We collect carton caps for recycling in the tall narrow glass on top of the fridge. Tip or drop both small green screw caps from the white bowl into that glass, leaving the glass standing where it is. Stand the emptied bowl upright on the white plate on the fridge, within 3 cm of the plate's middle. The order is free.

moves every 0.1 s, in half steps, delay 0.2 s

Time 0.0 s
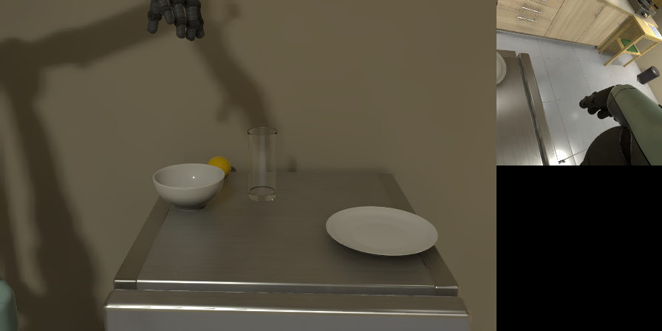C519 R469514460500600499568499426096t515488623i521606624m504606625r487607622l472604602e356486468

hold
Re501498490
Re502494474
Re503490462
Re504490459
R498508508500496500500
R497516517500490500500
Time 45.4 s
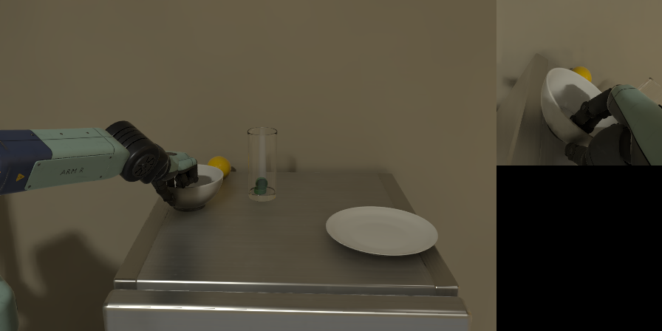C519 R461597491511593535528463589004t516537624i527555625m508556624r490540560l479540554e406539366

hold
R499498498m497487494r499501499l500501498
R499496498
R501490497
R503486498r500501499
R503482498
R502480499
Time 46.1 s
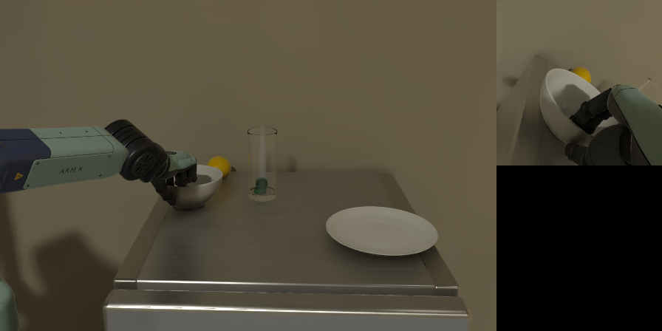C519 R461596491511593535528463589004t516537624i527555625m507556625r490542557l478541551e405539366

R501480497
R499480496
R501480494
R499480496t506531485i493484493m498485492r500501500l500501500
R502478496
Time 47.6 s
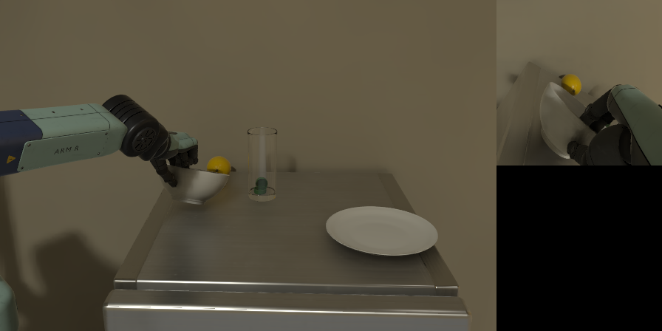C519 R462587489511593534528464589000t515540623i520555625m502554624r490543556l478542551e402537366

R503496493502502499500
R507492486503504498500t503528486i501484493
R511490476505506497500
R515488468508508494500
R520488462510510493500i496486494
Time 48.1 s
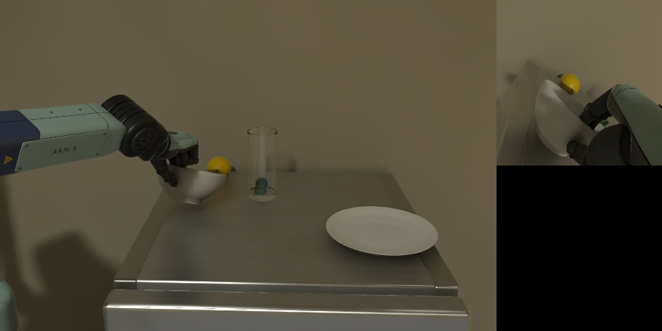C519 R463586488512593535529463588000t516540623i523555625m508555624r490543556l478542551e401537365

R528486455512512492500m497484491
R533488452512514492500e468544471
R537490451510514493500e471542474
R541492453510514493500e477534480
R544492454508514494500e480526484
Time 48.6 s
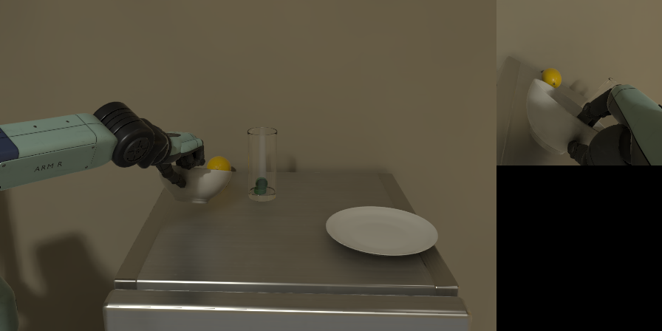C519 R468584480519590539534456583000t514540623i523554625m510556625r490543556l478542551e395543360

R545494453508514494500t505527486m495484490e484524487
R548496453507514496500e487524487
R547496454506514494500e488522489
R546496457506514494500
R544496458507514493500
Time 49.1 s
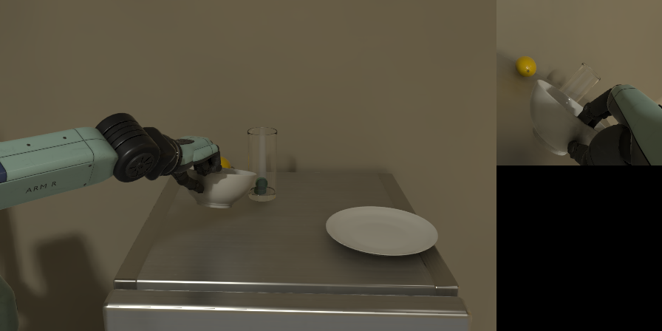C519 R477583471526587542539451578000t514540623i522555625m508556625r490543556l478542551e391549357

R543496464508514494500
R545496467506514494500
R547498473506512494500
R550500478504512495500
R555502482506512494500
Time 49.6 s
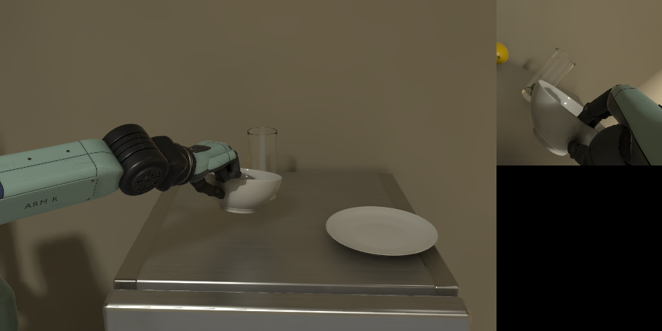C519 R487582462534584542546446571000t514540623i522555625m508556624r490543556l478542551e389552355

R557502488504512495500
R559504492506512494500
R561502498504512495500
R564504498504512492500
R566502502503512493500t506527486m497483490
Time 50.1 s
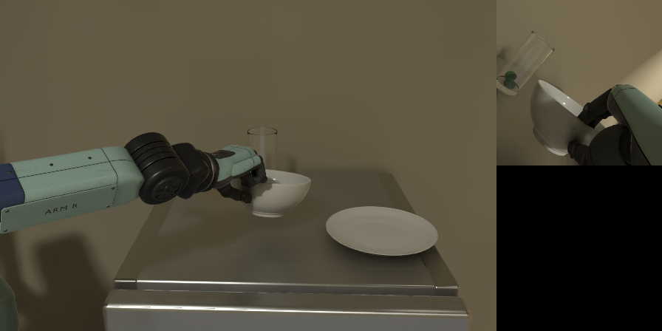C519 R499583459540582541549443566000t514540623i522554625m508556624r490543556l478542551e394552357

R566502502504512492500
R566500502506512494500
R564502503506512494500
R563504504504512495500
R564506505504512495500
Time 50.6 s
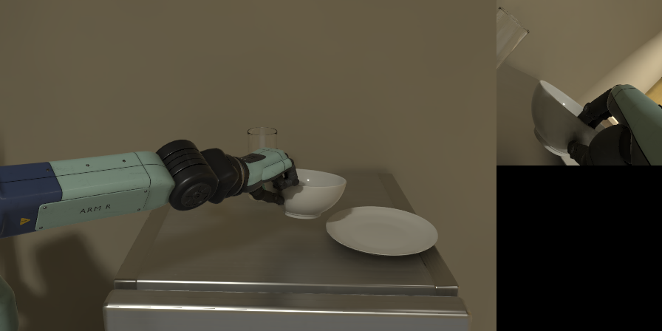C519 R513584459547579539552439560000t515540623i522555625m507556624r490543556l478542551e402550360

R564504503503512493500
R563502501504512492500
R562502499504510495500
R562506499504510495500
R562510499502508496500
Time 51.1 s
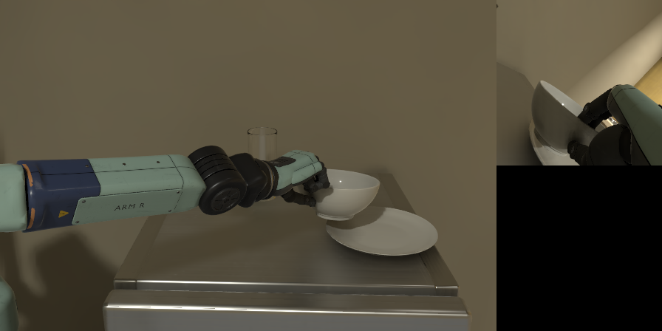C519 R527585459553577537555436554000t515540623i522554625m507556624r490543556l478542551e411548366

R559512499502508496500
R555512499
R546512500501506497500
R534510501t506527487i499487495
R526506502501504497500
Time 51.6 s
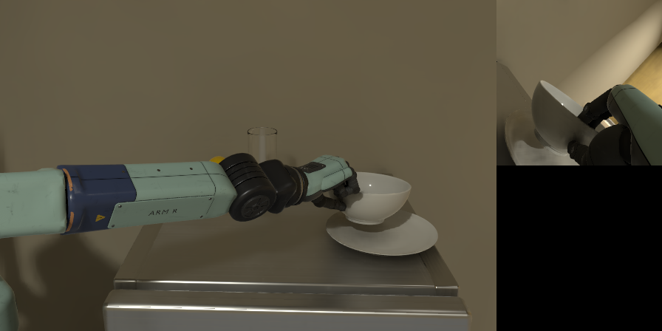C519 R540587459555575535557435550000t515540623i522554625m507556624r490543556l478542551e420550370

R514504500
R507502500i497489496
hold
hold
R500498500i497487495
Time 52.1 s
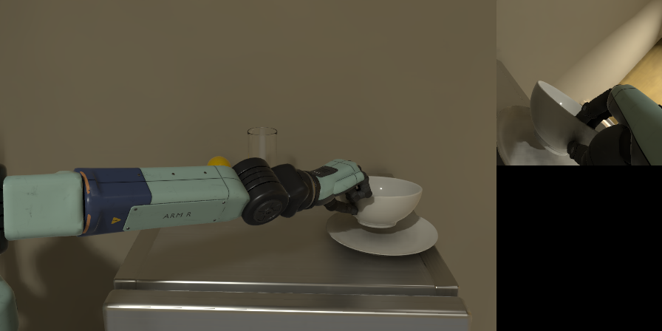C519 R544589459557575534557435549000t515540623i524555625m507556624r490543556l478542551e423552373

hold
hold
R500500500
R502502499503500498500
R501504497
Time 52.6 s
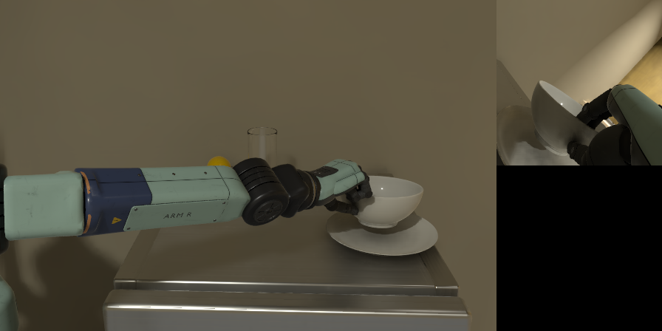C519 R544589459557575534557435549000t515540623i524554625m507556624r490543556l478542551e424552373

R502504496
R501506494504500499500
R501508494506500498500
R501510494506500498500
R501508494506500498500
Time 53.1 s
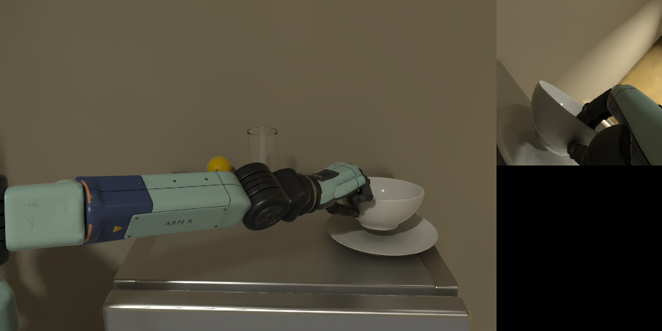C519 R545590459557574535557434548000t515540623i524554625m507556624r490543556l478542551e424554372

R502508496
R501510494506500498500
R501508497
R499508498506500498500
R500508500506500498500
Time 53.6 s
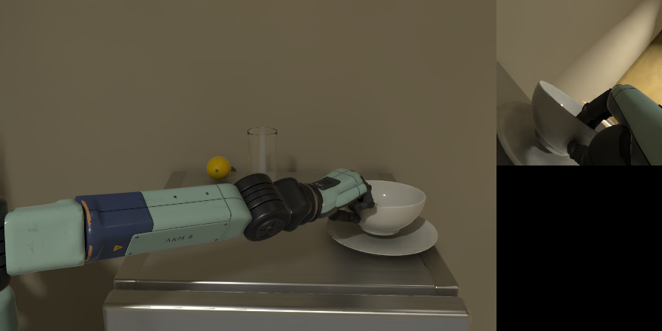C519 R545592458557573537557432546000t515540623i524554625m507555624r490543556l478542551e424560370

R499510498
R501510497504500499500
R501510497503500498500
R500508500
R500508500
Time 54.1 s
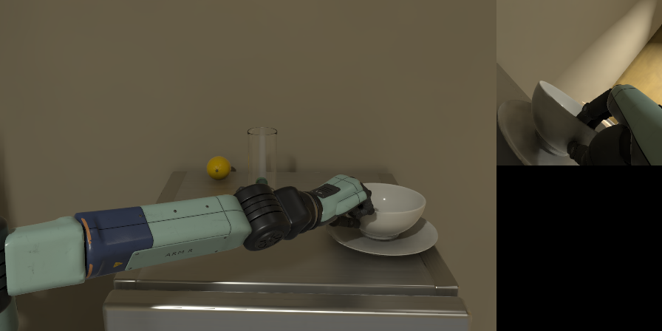C519 R545594458557572540557430544000t515540623i524554625m507555624r490543556l478542551e423566369

R499508503t507527487m498483490
R500508500
R500510500
R500508500
R498510501
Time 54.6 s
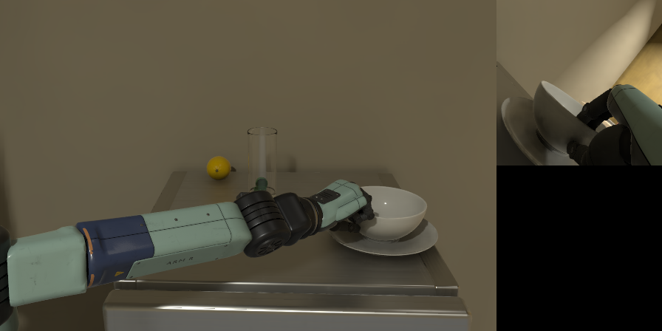C519 R545597458558571540556430543000t515540623i524555625m506555624r490543556l478542551e424569369

R500498500
hold
Rm499485491
hold
hold
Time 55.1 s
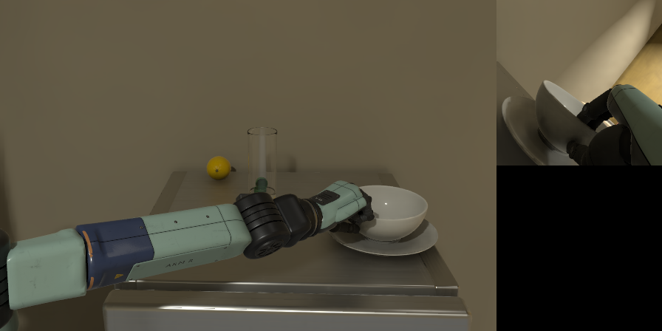C519 R545597458558571540556430543000t516540623i524555625m506555624r490543556l478542551e423570369

hold
R499500503500500500500t504520492i498491496m500490494
R499502503t501506498i500497499m500497498
Rt500499500i500501500m500501500
Rt500497500i500503500m499503500
Rt500495500i500506500m499505500
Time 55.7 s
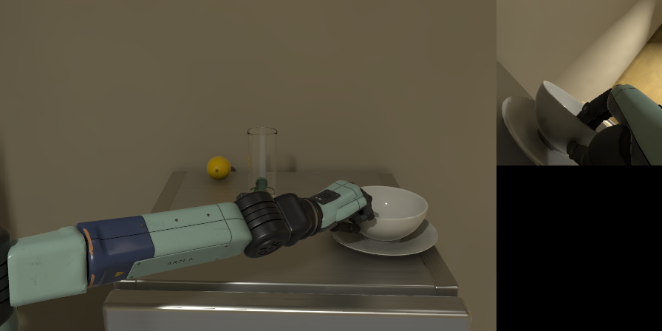C519 R545597458558571540556430543001t515539623i524555625m506556624r490543556l478542551e424569369

Rt500488501i501512500m500511501r500498504l500499501
Ri500510500m501509501r500499503l500498503
Rt500493501i500505500r500498507l500499505
Rl501499503
Rr500500504l501498504
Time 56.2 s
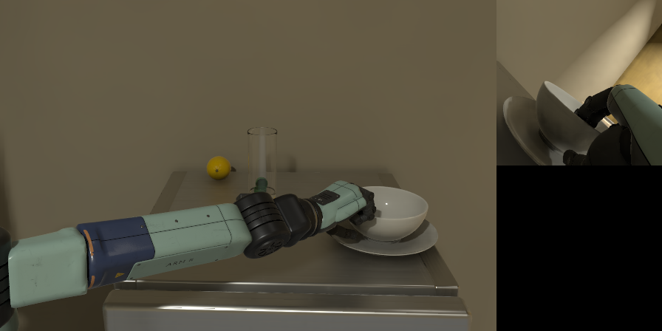C519 R545597458558571540556430543025t515527624i524568625m506567625r490542559l478541553e424569369

Rr500500502
Rr500500502l501499503
hold
hold
Rl500500501
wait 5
R499496498t500493500i500507500m500507500
R495490496t500481500i500519500m500519500
R494482494t500475500i500525500m500523500
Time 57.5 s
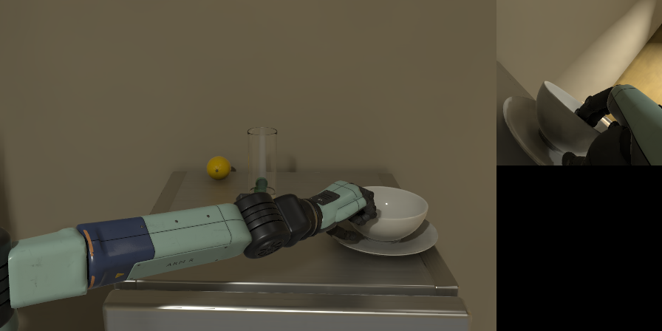C519 R545597458558571540556430543027t515526624i524568625m506568625r490540566l479539559e424569369

R493476493m500519500
R492470491t500486500
R489464491t500488499
R487456492t500491499
R484448494499500503500t500499500
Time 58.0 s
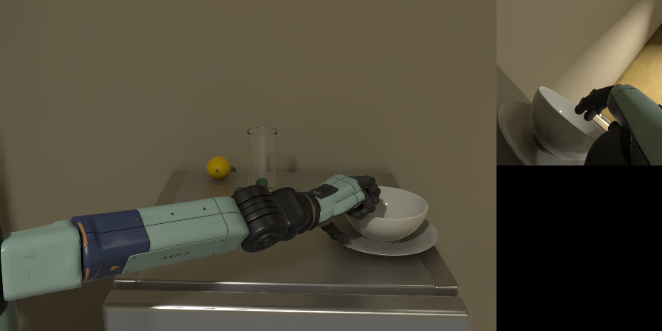C519 R544593457558571540556430543074t515504625i524593626m506594626r490540566l479539559e422566368

R481448493496500508500t500502500
R480448492492502513500
R475444488488504518500t500502500
R471438486486506522500
R466434485485506524500
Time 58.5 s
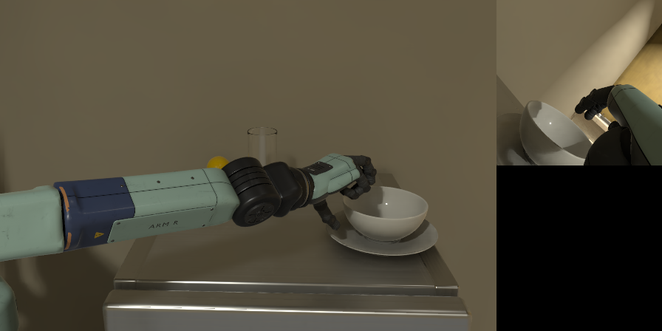C519 R540584455556574539559432544081t515499624i524594626m506594625r490540566l479539559e419554368

R467432486485506527500
R467434486485506527500
R468436488485504524500
R472444487486504522500
R478452488488504518500
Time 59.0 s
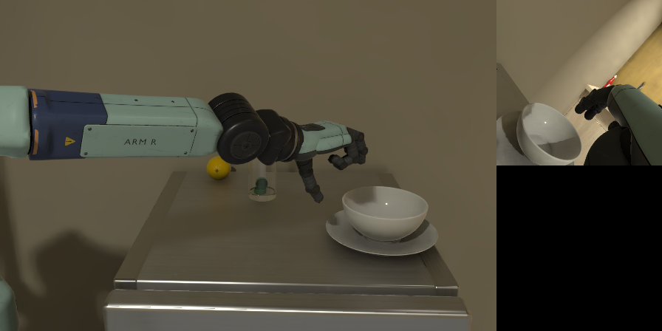C519 R534571452543586528571448548080t515499624i524594626m506594625r490540566l479539559e410527377

R484466491492502513500
R489476495494502509500
R495488496
hold
hold
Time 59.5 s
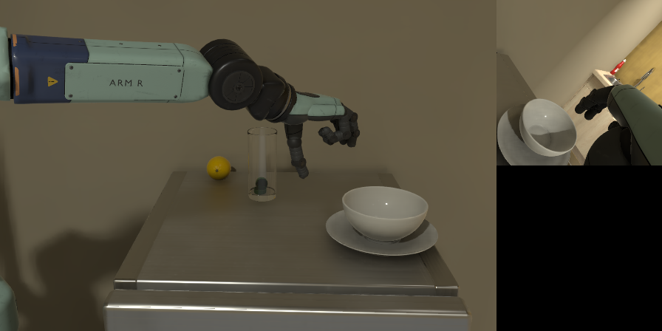C519 R529562449533592521578461550080t515499624i524594626m506594625r490540566l479539559e406516383

hold
hold
hold
hold
hold
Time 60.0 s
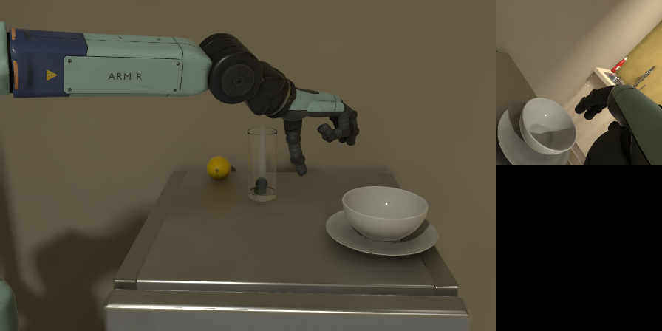C519 R528561449532593520578462550080t515499624i524594626m506594625r490540566l479539559e405515384

hold
hold
hold
hold
hold
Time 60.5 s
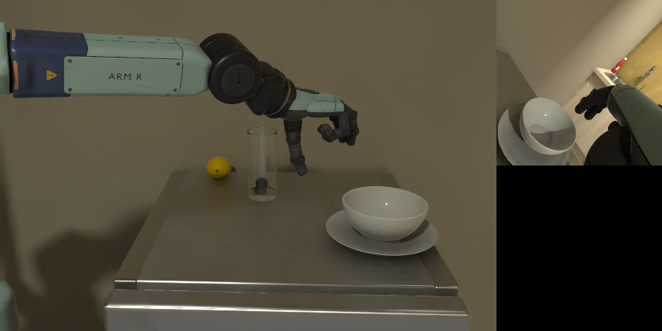C519 R528561449532593520578462550080t515499624i524594626m506594625r490540566l479539559e405515384

done
